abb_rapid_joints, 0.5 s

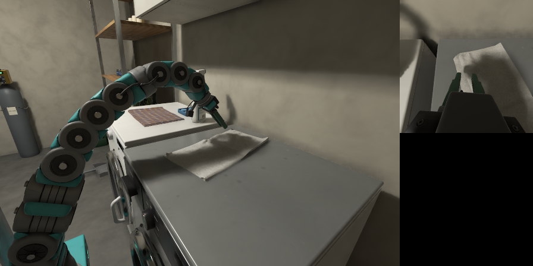R joints 11 9 -8 9 9 26 11, 735 23 904, 63 -8 -78, -14 -99 0, 26. Torso joints 214. Camera 233 -537 1155, 53 77 -37, 83 -56 2
MoveAbsJ [11.1,8.6,-8.2,8.8,9.1,26.2,10.9], vmax, fine, tool0;
g_MoveTo 25.5;
Set_torso [213.9];

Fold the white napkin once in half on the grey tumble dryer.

MoveAbsJ [9.5,9.7,-5.5,8.1,10.8,26.8,-0.3], vmax, fine, tool0;
g_MoveTo 28.5;
